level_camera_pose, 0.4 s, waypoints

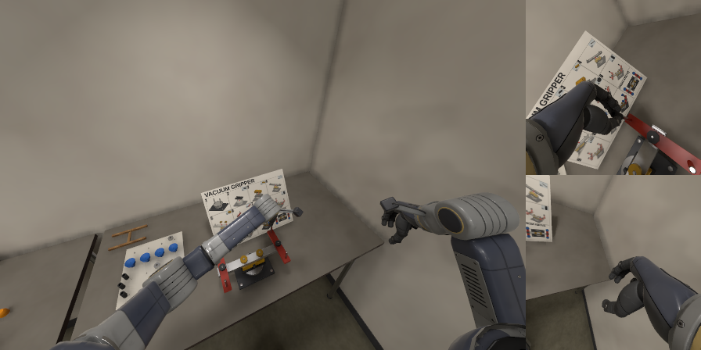R 365 435 298, 0 100 0, 33 0 94, 44, tips 15 18 124, 24 76 125, 6 76 125, -10 40 66, -22 39 59. L 37 614 470, 0 100 0, -10 0 -99, 7, tips 15 -36 124, 24 -56 125, 6 -60 125, -10 -42 56, -22 -41 51. Base. Camera 804, 0 61 79, 100 0 0
R591609324500600500533500594044t500500500i500500500m500500500r500500500l500500500 L509654368500600500490500401007t500500500i500500500m500500500r500500500l500500500 B500500500

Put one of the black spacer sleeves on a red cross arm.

Rm500501500 L509654367500600504490504401000t501489496i499505498m500506498
